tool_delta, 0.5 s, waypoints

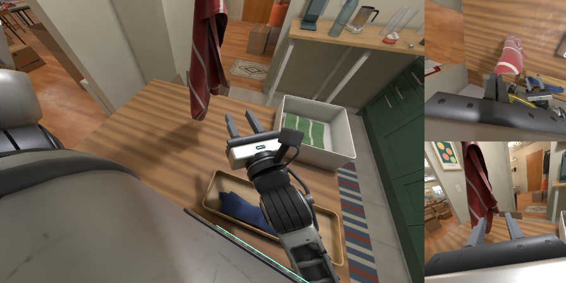R 65 246 249, -24 0 97, 97 0 24, 42. L -19 12 375, -34 94 6, 84 33 -43, 2. Base. Head 29 54. Camera 1339, 0 81 58, 100 0 0

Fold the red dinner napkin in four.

R501517538521506502500 L500500500500500500501 B500500500
